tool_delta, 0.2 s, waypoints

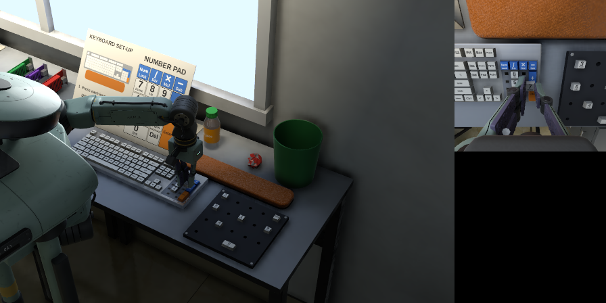R -103 1308 1397, 0 100 0, 86 -1 -52, 15. Base. Camera 2169, 1 65 76, 100 -1 0

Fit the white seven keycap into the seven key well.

R513460504501500500496
